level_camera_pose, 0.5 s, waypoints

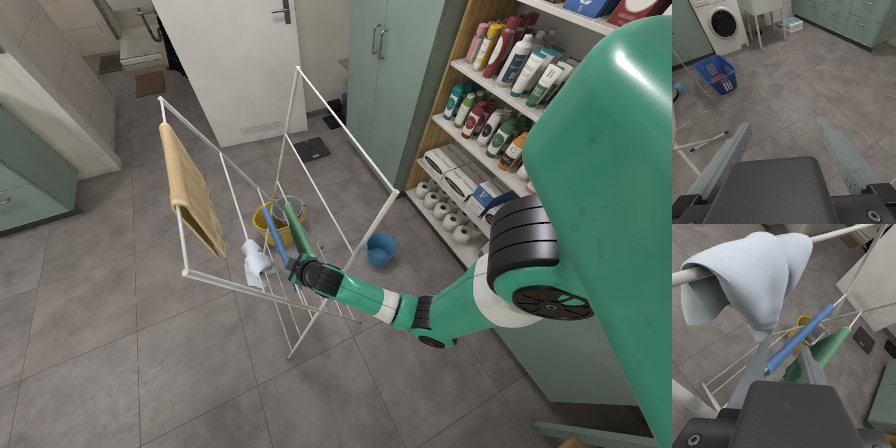R -157 708 331, -57 65 50, 40 -32 86, 36. L -348 615 -246, -84 54 6, 7 0 100, 80. Base. Head -86 56. Camera 1699, 0 83 55, 100 0 0
R461677333443565550540468586036 L413654188416554506507500600080 B500500500 E500500

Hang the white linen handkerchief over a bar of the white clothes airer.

R467673329442562552541467585044 E501500
